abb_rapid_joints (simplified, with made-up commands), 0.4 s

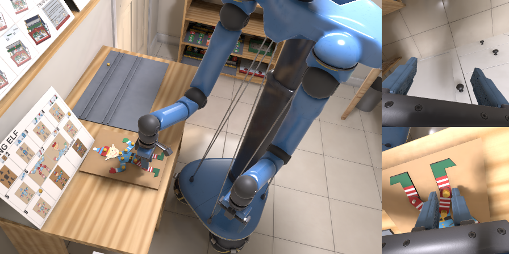R joints -19 25 87 0 -112 72, 548 -57 56, 0 0 -100, 80 60 0, 25. L joints 15 -1 117 0 -114 0, 407 303 28, 3 1 -100, -26 97 0, 94. Torso joints 654. Base. Camera 964 578 1120, -47 -49 -74, -80 58 13
T_ROB_R: MoveAbsJ [-18.7,24.8,87.1,0.0,-112.1,71.6], v10, fine, tool0;
T_ROB_R: g_MoveTo 24.9;
T_ROB_L: MoveAbsJ [15.0,-1.0,117.0,0.0,-114.4,0.0], v10, fine, tool0;
T_ROB_L: g_MoveTo 94.0;
Set_torso [654.3];
Set_base [0.0,0.0,0.0];

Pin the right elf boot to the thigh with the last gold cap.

T_ROB_R: MoveAbsJ [-18.3,24.7,88.7,0.1,-113.2,71.3], v20, fine, tool0;
Set_base [-0.1,-0.1,0.0];
